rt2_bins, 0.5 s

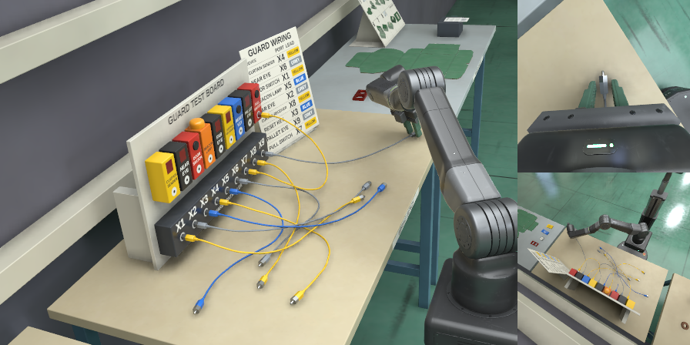R 382 -719 18, -19 -32 -93, -86 50 0, 28. Base. Camera -36 1201 914, 42 -78 -46, -90 -42 -10

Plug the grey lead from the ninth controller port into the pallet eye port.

0 128 128 128 128 128 127 254 128 128 128
